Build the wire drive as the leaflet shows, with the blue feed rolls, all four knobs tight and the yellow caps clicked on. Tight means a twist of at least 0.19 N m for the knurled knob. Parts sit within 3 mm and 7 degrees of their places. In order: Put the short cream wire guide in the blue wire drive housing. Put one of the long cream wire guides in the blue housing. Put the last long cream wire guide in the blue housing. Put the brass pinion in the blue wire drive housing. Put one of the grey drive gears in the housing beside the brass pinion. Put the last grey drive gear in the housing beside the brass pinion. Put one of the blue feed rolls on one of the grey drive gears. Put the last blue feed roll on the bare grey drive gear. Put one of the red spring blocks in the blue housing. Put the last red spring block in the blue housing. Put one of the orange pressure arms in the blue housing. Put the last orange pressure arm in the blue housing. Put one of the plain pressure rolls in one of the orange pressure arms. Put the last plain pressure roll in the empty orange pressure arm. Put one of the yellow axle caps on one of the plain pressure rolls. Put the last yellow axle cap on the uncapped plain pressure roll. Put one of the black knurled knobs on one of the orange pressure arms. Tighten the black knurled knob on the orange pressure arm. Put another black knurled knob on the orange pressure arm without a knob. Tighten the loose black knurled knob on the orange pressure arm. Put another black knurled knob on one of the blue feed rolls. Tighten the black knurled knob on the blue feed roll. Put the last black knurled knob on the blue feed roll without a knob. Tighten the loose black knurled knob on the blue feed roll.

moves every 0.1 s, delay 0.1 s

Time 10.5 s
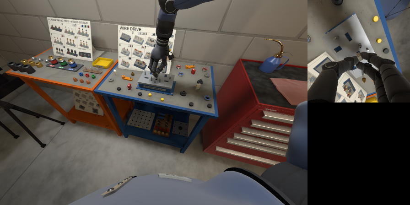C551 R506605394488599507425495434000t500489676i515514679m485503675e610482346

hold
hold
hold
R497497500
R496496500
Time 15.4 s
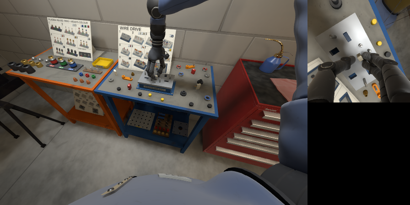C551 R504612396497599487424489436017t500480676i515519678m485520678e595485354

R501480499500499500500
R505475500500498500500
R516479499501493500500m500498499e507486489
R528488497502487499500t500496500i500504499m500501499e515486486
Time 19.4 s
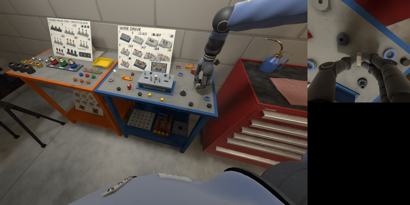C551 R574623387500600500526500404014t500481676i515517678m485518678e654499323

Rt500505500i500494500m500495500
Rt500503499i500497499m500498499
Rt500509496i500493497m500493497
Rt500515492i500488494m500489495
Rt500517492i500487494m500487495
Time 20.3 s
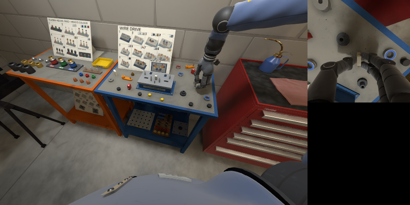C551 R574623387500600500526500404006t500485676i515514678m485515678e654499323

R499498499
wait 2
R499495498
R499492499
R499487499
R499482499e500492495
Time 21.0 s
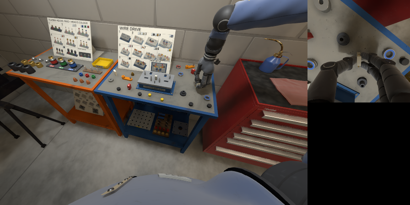C551 R574622387500600500526500404006t500485676i515514678m485515678e654498323

R500476499e500489493
R500474499
R500478499
R500486499
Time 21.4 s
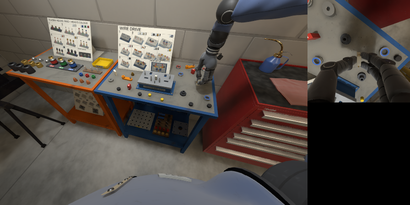C551 R575613387499600500526501404006t500485676i515514678m485515678e654494320

R499492499
hold
hold
hold
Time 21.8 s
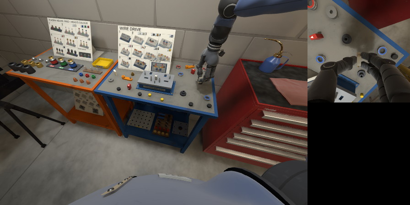C551 R575610387499600500526500404006t500485676i515514678m485515678e654493319

R492494499500502500500
R483488499500505500500
R467480500501509501500e484489509
R454476500502513502500e478486513
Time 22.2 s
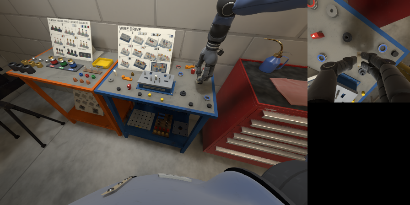C551 R573608387499600500524500403006t500485676i515514678m485515678e652492320

R443480501502516502500e472488520
R438489501502518502500e466491526
R437496502502519502500e463495529
R439498502503519502500e464498528
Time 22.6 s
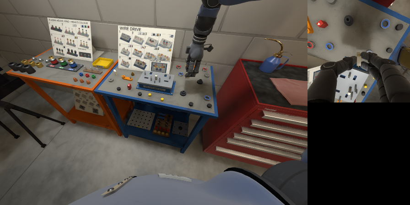C551 R550600388498600503501503400006t500485676i515514678m485515678e639485329

R445500499503517502500e468499524
R453501497502514502500e471500520
R466507496501510502500
R479512497501506501500
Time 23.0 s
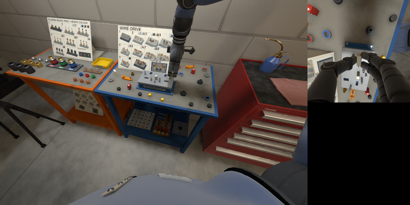C551 R527601388497600507476507403006t500485676i515514678m485515678e624483339

R491513498
R498509498
R500504499
hold
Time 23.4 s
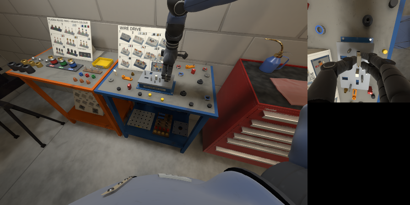C551 R522606388497600508471507405006t500485676i515514678m485515678e620485343

hold
hold
R499499500500500501500
R499500501
R499501501
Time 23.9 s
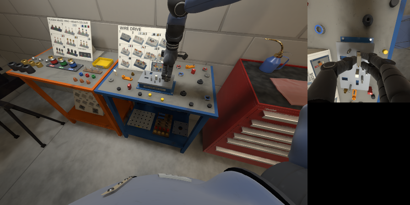C551 R522606388496600508471507405006t500485676i515514678m485515678e620486343

R498502500
R498503500
R499502499
hold
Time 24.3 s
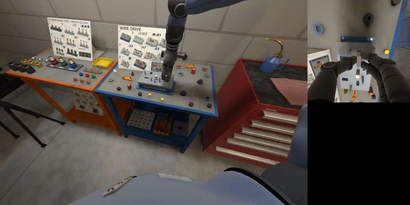C551 R521608389496600508471507405006t500485676i515514678m485515678e620487344

R500499497
R500499497
R500500497
R499501499498500499500
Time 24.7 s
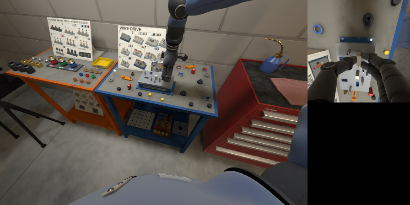C551 R522608388496600508471507405006t500485676i515514678m485515678e620487344

R499502500495500499500
R498503502493500499500
R499504503493500498500
R499504503494500498500
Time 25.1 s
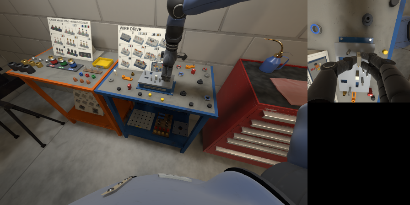C551 R521609389497600504471503404006t500486676i515514678m485515678e619488346

R499503501496500499500e493502505
R499503500497501499500
R499502499
R499501499499500500500
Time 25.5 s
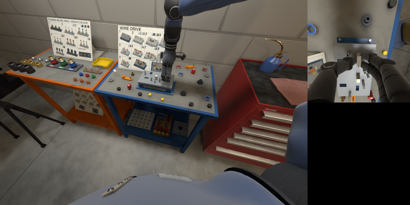C551 R521611390499600496470495405006t500486676i515514678m485515678e615489348

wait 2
Rt500512495i500489496m500489496
Rt500504499i500496499m500496499
Rt500499500i500501500m500501500
Rt500498500i500502500m500502500
Rt500497500i500503500m500503500
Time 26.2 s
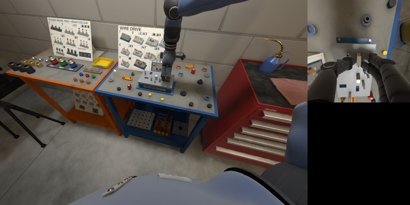C551 R521611390498600495470494405008t500484676i515515678m485515678e615489348

Rt500496500i500504500m500504500
Rt500494500i500506500m500505500
Rt500496500
Ri500503500m500502500
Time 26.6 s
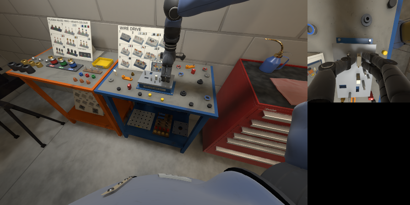C551 R521612390498600495470494405015t500481676i515518678m485519678e615489348

Rt500499500
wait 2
R499494499
R499488500
R498480500500499500500
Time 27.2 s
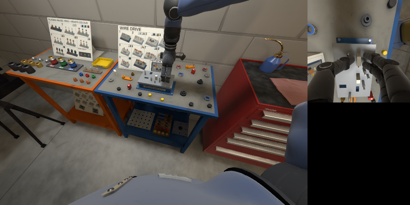C551 R521611390498600495470494405022t500477676i515522678m485521678e615489348

R495476501500496500500
R484479505501488499500
R472487511501479499500t500496500i500504500m500504500e466486507
R458493517501469500500t500494500i500506500m500506500e451487513
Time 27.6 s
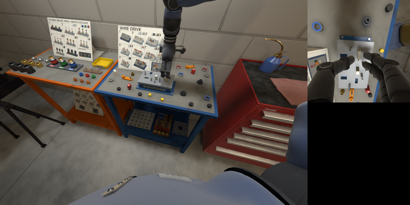C551 R518603391499600495478495403022t500477676i515522678m485521678e612484347

R449496521501461500500e443489515
R442497522501456500500e436490514
R440498520501455500500e434491511
R439498519502454501500e435493508
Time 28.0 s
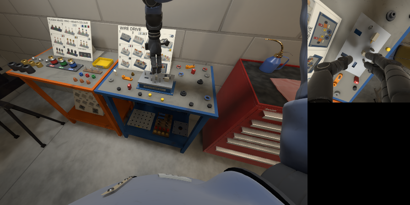C551 R499601400502600495531495405033t500472676i515527678m485527678e588478352

R440498519502454502500e436494505
R439499521501454502500e434497502
R438500523501455502500e432500500
R438501522502455502500
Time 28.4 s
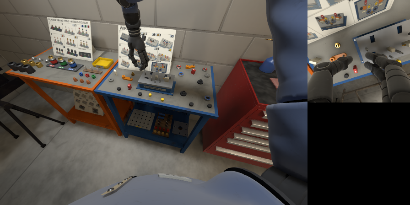C551 R474601409503600497584496445033t500471676i515528678m485527678e559475354

R439501520502454502500
R441499519501454502500
R443499519501456502500
R448505518501460502500e447523499
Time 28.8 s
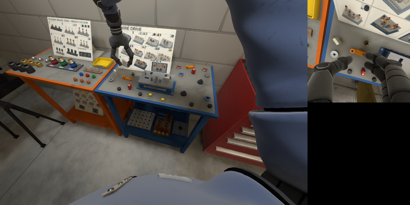C551 R452602417502600499600498501033t500471676i515528678m485527678e530476351

R456514515501466502500e460536508
R468523511501477502500e475541514
R480525506501486501500e486538515
R492519503501493501500e495529514
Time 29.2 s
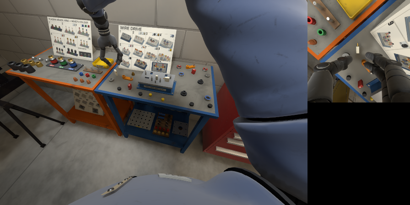C551 R430607425501600499583500555033t500471676i515528678m485527678e513487352

R498511500e500519510
R501504499e501511506
hold
hold
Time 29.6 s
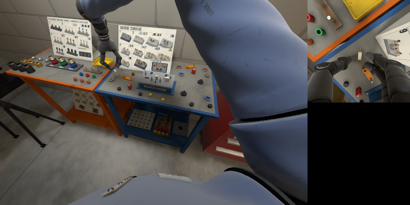C551 R427613426500600500580500561033t500471676i515528678m485527678e512494356

hold
hold
hold
R501500499
hold
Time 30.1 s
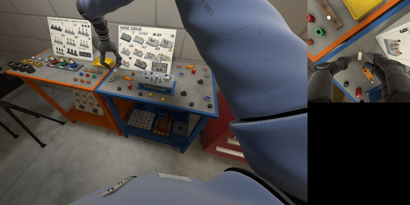C551 R428613426500600500580500560033t500471676i515528678m485527678e512495356

R501499499
hold
hold
R500505499e498513505
R501512500e499520509
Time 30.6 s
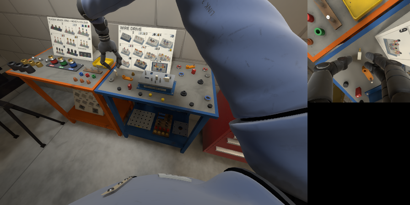C551 R428614426500600500580500560033t500471676i515528678m485527678e513495356

R501517500e499522510
R501517500500501500500
R501513499
R501507499
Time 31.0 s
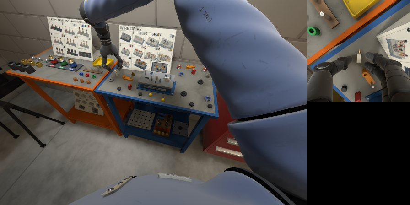C551 R428620426500600499580500560033t500471676i515528678m485527678e514501359

R500503499
hold
hold
Rt500504500i500495500m500496500
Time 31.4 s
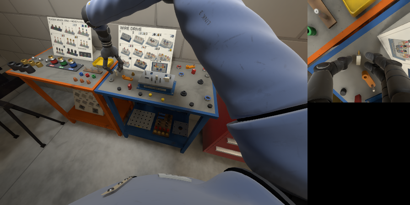C551 R429623426500600500580500560033t500471676i515528678m485527678e514503360

Ri500494500m500495500
Rt500504500i500494500m500495500
Rt500504500i500494500m500495500
Rt500504500i500494500m500495500
Rt500504500i500494500m500495500
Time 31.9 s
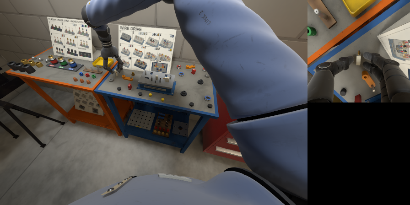C551 R429623426500600500580500560023t500476676i515521678m485522678e514502360

Rt500504501i500494500m500495500
Rt500504501i500494500m500495500
Rt500505500i500494500m500495500
Rt500506500i500494500m500495500
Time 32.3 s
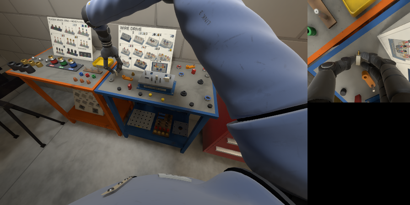C551 R429623426500600500580500560013t500480677i515515679m485517678e514502360

Rt500502499i500498499m500499499
Rt500508497i500494497m500495498
Rt500514493i500489494m500490495
Rt500518491i500486493m500486494
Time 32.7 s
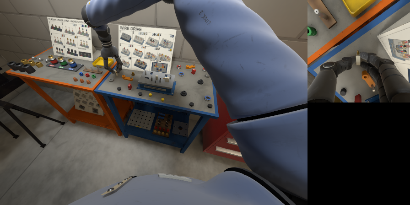C551 R429623426500600500580500560008t500483677i515512679m485515678e514502360

Ri500486494
Rt500517493
hold
hold
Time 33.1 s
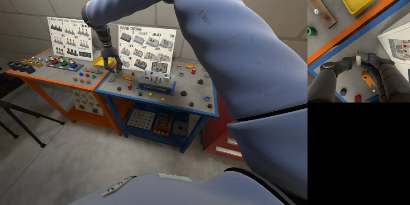C551 R429623426500600500580500560006t500484676i515512678m485514678e514502360

R500498498
hold
hold
hold
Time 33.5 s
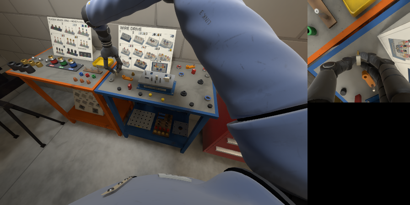C551 R429623426500600500580500560006t500484676i515512678m485514678e514502360

R500497499
R500493499
R500488499
R500483499
R500478499
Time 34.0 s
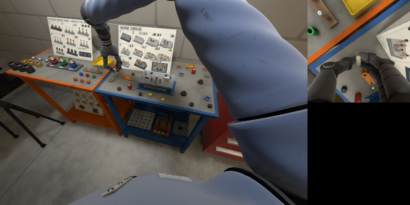C551 R429620426500600500580500560006t500484676i515512678m485514678e514501359

R500475500
R500479499
R500486499
hold
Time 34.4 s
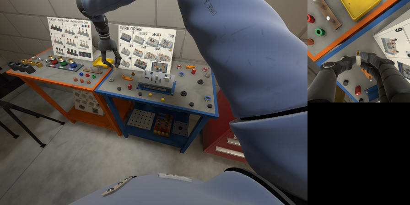C551 R429611426500600500580500560006t500484676i515512678m485514678e514496357

hold
hold
hold
R504494494500506500500
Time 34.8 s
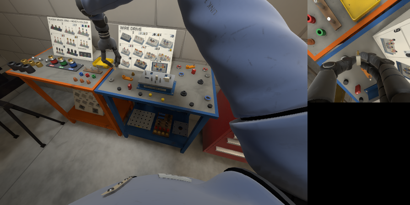C551 R429610426500600500580500560006t500484676i515512678m485514678e514495357

R509489488500515500500
R519483482500527501500
R527482477500538501500
R532486475500543502500
